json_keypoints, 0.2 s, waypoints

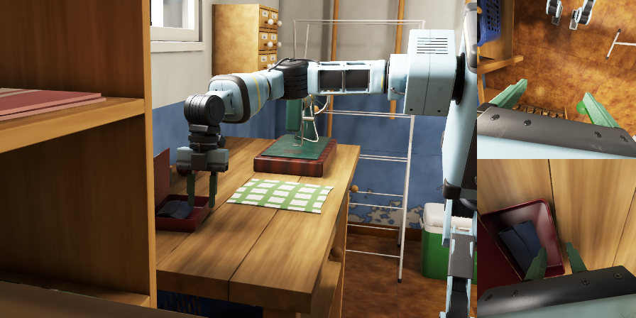R 387 -725 48, 12 1 -99, -11 99 0, 37. L 432 -15 260, 0 0 -100, 0 100 0, 110. Camera 1416 -333 405, -93 -28 -23, -29 96 1
{"right": {"points": [373.2, -726.3, 166.9, 390.5, -753.7, 47.9, 384.0, -696.8, 47.6]}, "left": {"points": [431.9, -14.5, 379.7, 431.7, 50.4, 259.7, 431.8, -79.6, 259.8]}}

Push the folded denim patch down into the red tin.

{"right": {"points": [381.7, -732.7, 180.0, 396.6, -776.4, 63.5, 388.4, -704.8, 58.0]}, "left": {"points": [431.9, -14.4, 379.8, 431.7, 50.6, 259.8, 431.8, -79.4, 259.8]}}
